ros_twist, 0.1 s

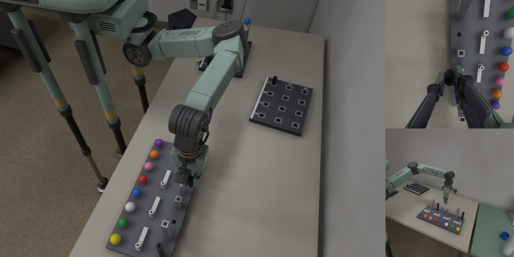R 538 -428 143, 1 -1 -100, -100 2 -1, 16. Base. Camera 667 -815 876, -19 60 -78, 96 28 -1

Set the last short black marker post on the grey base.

twist: {linear: {x: 0.076, y: 0.234, z: -0.010}, angular: {x: 0.02, y: -0.02, z: -0.08}}
gripper: {position: 0.000}
cmd_vel: {linear: {x: 0.000, y: 0.000}, angular: {z: 0.00}}
